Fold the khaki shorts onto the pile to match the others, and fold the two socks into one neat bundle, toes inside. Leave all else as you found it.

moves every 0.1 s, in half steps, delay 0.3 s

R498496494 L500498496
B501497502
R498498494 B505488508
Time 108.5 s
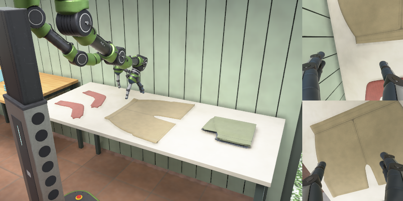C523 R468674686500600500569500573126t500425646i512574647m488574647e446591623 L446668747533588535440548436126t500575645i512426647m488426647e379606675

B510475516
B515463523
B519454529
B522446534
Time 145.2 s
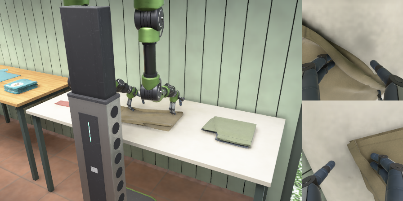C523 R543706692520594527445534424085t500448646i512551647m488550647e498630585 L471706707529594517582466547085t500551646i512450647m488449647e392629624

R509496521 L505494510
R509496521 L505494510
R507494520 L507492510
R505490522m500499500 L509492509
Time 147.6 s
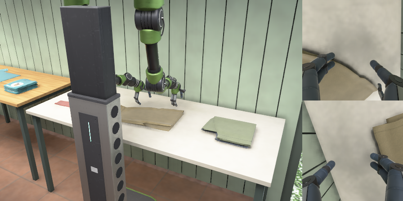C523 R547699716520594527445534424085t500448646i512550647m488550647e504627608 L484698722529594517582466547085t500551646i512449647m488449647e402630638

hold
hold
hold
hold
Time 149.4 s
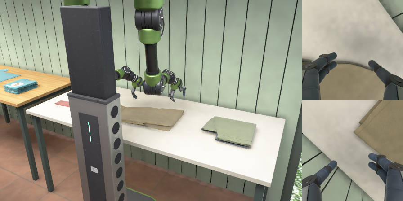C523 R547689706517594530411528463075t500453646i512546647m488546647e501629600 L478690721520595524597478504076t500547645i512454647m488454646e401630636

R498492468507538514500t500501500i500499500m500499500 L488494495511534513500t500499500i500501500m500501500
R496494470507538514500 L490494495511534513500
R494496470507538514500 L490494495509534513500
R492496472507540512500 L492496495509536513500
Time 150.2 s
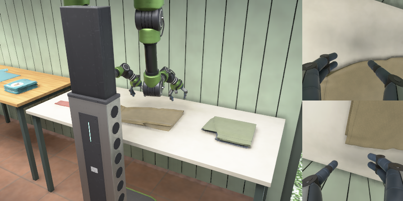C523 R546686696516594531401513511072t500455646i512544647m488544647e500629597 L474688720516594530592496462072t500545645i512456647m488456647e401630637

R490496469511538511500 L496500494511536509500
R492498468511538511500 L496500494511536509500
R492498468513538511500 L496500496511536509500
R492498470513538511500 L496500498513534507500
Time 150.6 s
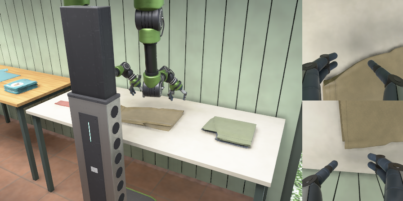C523 R544686691517593532406505535072t500455646i512544647m488544647e500630595 L473688719517593532582504443072t500545645i512456647m488456647e402630638

R490498469515538511500 L498498498513534507500
R488498471515538511500 L496498498513534509500
R488500471515538511500 L498498496515534509500
R490500471515536511500 L496500496515534509500
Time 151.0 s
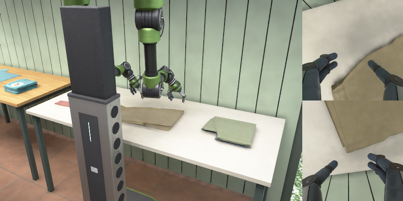C523 R543686687518592534415497553072t500455646i512544647m488544647e499630592 L472688719519592534569512429072t500545645i512456647m488456647e403630640

R490500469517536511500 L496500494515534509500
R490498469517536513500 L496502496515534509500
R490498469517536513500 L496502496515534509500
R490498471517534513500 L496502496515534509500
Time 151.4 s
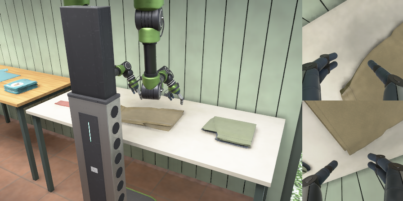C523 R541685681521590539433485572072t500455646i512544647m488544647e498630588 L472688718522590538550523416072t500545645i512456647m488456647e403630640

R488498469517534513500 L496502496515534511500
R488498469517534515500 L496500496515534511500
R488498469517536517500 L498500496515534511500
R486500469517536517500 L498500496515534511500
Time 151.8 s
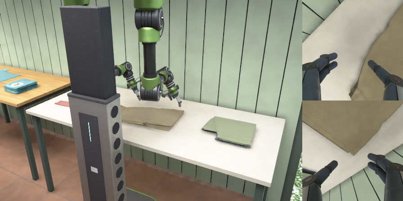C523 R539685676523587543452472583072t500455646i512544647m488544647e497630582 L471689718526588541530533410072t500545645i512456647m488456647e403630640

R486500469515536517500 L498500496515532511500
R486500471515534517500 L498500498513532511500
R486498471515534517500 L498500498513532513500
R486500471513534519500 L500500498513534513500
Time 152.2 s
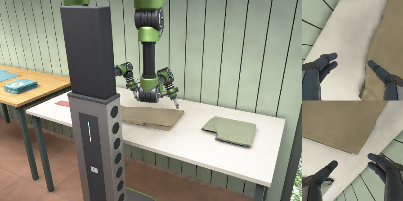C523 R537685671525585547474459587072t500455646i512544647m488544647e496630577 L471689718529586543508543410072t500545645i512456647m488456647e403630639

R484500471513534519500 L500502496511534515500
R482500471511534521500 L502502498511534515500
R482500471509532519500 L504502498509532513500
R487500479505522516500 L504500496507522510500
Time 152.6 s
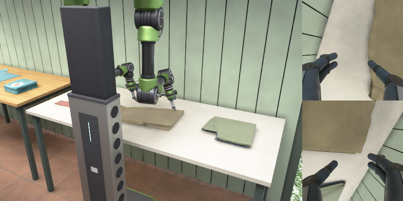C523 R535685666527583549497450586072t500455646i512544647m488544647e494630571 L471689718531584544486550414072t500545645i512456647m488456647e403630640

hold
hold
hold
R487498489502512506500 L502498498502512504500
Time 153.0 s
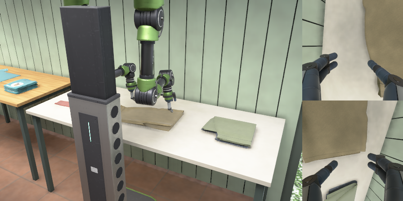C523 R532685661526583549520446582072t500455646i512544647m488544647e492629567 L471690717533584542466552422072t500545645i512456647m488456647e404630641

R477496480503524514500 L506498496505524508500
R468498472503532520500 L512498493507534512500
R468500472504534522500 L513500491507536514500
R466504474502534524500 L517502489507536514500
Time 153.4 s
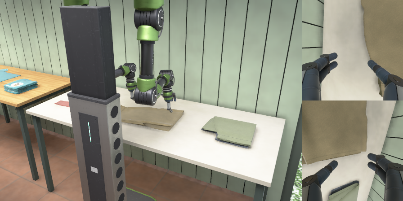C523 R532685661526583549523446581072t500455646i512544647m488544647e491629567 L471690717533585542464552423072t500545645i512456647m488456647e405630641

R466504476502534524500 L519504489505536514500
R464504478500534524500 L521504487505536514500
R462504477500536522500 L521504489505534512500
R458506479498536522500 L523504486505536512500
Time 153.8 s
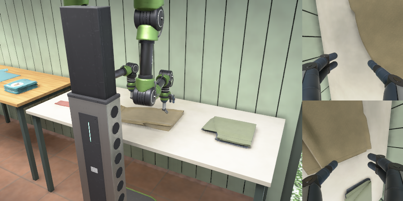C523 R526685656525586545546449573072t500455646i512544647m488544647e490628563 L474690716535585538445552435072t500545645i512456647m488456647e406630642

R458506479498536522500 L523504486505536512500
R459508483496534522500 L523504484505536514500
R459508483496536522500 L523504486505536512500
R459508487495536520500 L525504488503536512500
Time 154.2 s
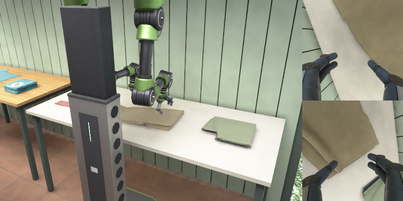C523 R521686653522589540564456562072t500455646i512544647m488544647e489627560 L477691714536587534430549448072t500545645i512456647m488456647e409629644

R459508489495536520500 L523504488503534512500
R459508491495536518500 L523506486503534514500
R459510491495536518500 L523506484503534516500
R459510493495538516500 L525506484503536516500
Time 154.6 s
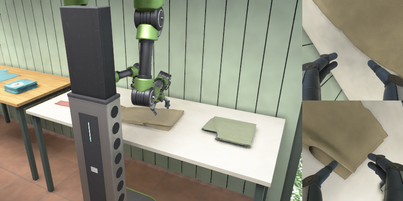C523 R512688649518593532584468545072t500455646i512544647m488544647e489626558 L482692712536589527415544469072t500545645i512456647m488456647e412629645

R458510497495538516500 L525508484501534518500
R456512501493538517500 L525508486501534518500
R454514503493536517500 L525512486499532520500
R452516505491536517500 L525510486497532520500
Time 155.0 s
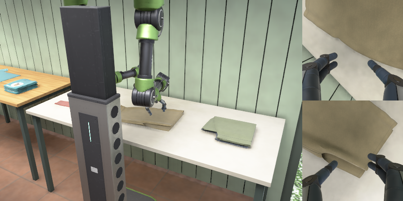C523 R505690648514596525594479525072t500455646i512544647m488544647e489626556 L487693709533592521407536489072t500545645i512456647m488456647e416628647

R450516507491538515500 L525510484495530520500
R449516512491538515500 L525510484496530522500
R449518512489538513500 L525512484494530522500
R447518514489538513500 L527512484492530523500
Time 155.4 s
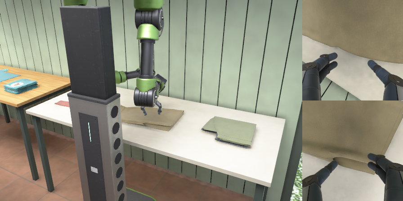C523 R497693648510598518599489503072t500455646i512544647m488544647e491626555 L491695707525596515403524508072t500545645i512456647m488456647e423626650

R443520516489538511500 L527514484492528523500
R441522518487538511500 L527514484492528523500
R445524516487534511500 L525514484492526523500
R463516513493524509500 L515508489493518517500
